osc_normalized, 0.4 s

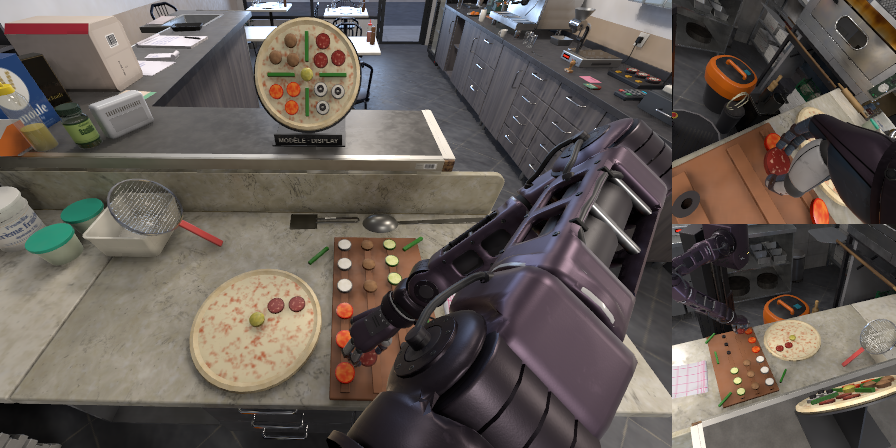R 204 -268 64, 0 0 -100, 48 87 0, 33, tips 12 16 105, 21 62 106, 5 63 105, -8 35 48, -18 34 44. Base. Head -48 44. Camera 103 -65 630, 48 -53 -70, -75 -67 0

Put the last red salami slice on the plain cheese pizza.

[0.573, -0.013, 0.023, 0.000, 0.000, 0.000, 0.53, 0.000, 0.000, 0.000, 0.000, 0.000, 0.000, 0.000, 0.000, 0.000, 0.000, 0.000, 0.000, -0.002, 0.006, -0.006, 0.000, 0.000, 0.000, 0.000, 0.000]
